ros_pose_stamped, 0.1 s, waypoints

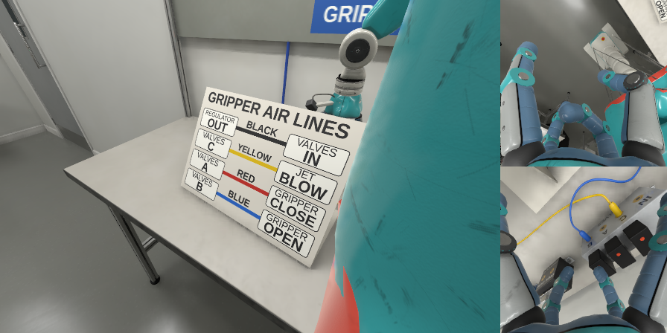R 191 -602 155, -3 -4 -100, 3 -100 4, 109, tips 0 -95 109, 95 0 109, 0 28 123, -28 0 123. L 415 47 604, 0 0 -100, 0 -100 0, 50, tips 0 32 123, 73 0 123, 0 -32 123, 17 0 79. Base. Head -57 35. Camera 123 -74 412, 44 -69 -58, -84 -54 0
right_pose: {position: {x: 0.1909, y: -0.6021, z: 0.1552}, orientation: {x: 1.000, y: 0.013, z: -0.016, w: 0.021}}
right_gripper: {position: 0.1094}
right_thumb: {thumb_x: 0.0000, thumb_y: -0.0947, thumb_z: 0.1087}
right_index: {index_x: 0.0950, index_y: 0.0000, index_z: 0.1091}
right_middle: {middle_x: 0.0000, middle_y: 0.0281, middle_z: 0.1234}
right_ring: {ring_x: -0.0281, ring_y: 0.0000, ring_z: 0.1234}
left_pose: {position: {x: 0.4148, y: 0.0469, z: 0.6042}, orientation: {x: -1.000, y: 0.001, z: 0.001, w: 0.000}}
left_gripper: {position: 0.0499}
left_thumb: {thumb_x: 0.0000, thumb_y: 0.0316, thumb_z: 0.1231}
left_index: {index_x: 0.0728, index_y: 0.0000, index_z: 0.1231}
left_middle: {middle_x: 0.0000, middle_y: -0.0316, middle_z: 0.1233}
left_ring: {ring_x: 0.0171, ring_y: 0.0000, ring_z: 0.0794}
base: {forward: 0.0000, left: 0.0000, turn_left: 0.000}
head: {pan: -0.999, tilt: 0.618}

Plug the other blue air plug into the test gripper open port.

right_pose: {position: {x: 0.1995, y: -0.6052, z: 0.1679}, orientation: {x: 0.993, y: -0.118, z: -0.023, w: 0.020}}
right_gripper: {position: 0.1089}
right_thumb: {thumb_x: 0.0000, thumb_y: -0.0955, thumb_z: 0.1081}
right_index: {index_x: 0.0950, index_y: 0.0000, index_z: 0.1097}
right_middle: {middle_x: 0.0000, middle_y: 0.0286, middle_z: 0.1236}
right_ring: {ring_x: -0.0286, ring_y: 0.0000, ring_z: 0.1236}
left_pose: {position: {x: 0.4151, y: 0.0469, z: 0.6041}, orientation: {x: -1.000, y: 0.000, z: 0.000, w: 0.000}}
left_gripper: {position: 0.0501}
left_thumb: {thumb_x: 0.0000, thumb_y: 0.0318, thumb_z: 0.1230}
left_middle: {middle_x: 0.0000, middle_y: -0.0313, middle_z: 0.1233}
left_ring: {ring_x: 0.0170, ring_y: 0.0000, ring_z: 0.0794}
base: {forward: 0.0006, left: 0.0000, turn_left: 0.000}
head: {pan: -0.991, tilt: 0.618}
